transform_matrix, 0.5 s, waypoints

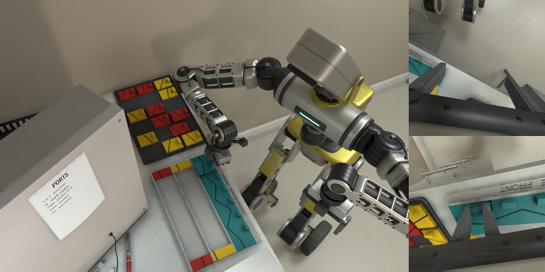R 331 -206 39, 9 -18 -98, 34 93 -14, 21. L 309 209 197, 0 0 -100, 0 100 0, 110. Base. Camera 872 309 1176, -42 -44 -80, -72 69 1
right matrix: -0.938 0.336 0.085 0.331 0.318 0.931 -0.178 -0.206 -0.139 -0.140 -0.980 0.039; gripper: 0.021
left matrix: -1.000 0.000 0.002 0.309 0.000 1.000 0.000 0.209 -0.002 0.000 -1.000 0.197; gripper: 0.110
base: 0.000 0.000 0.000

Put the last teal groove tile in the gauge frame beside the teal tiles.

right matrix: -0.943 0.332 0.023 0.329 0.331 0.943 -0.025 -0.203 -0.030 -0.016 -0.999 0.033; gripper: 0.000
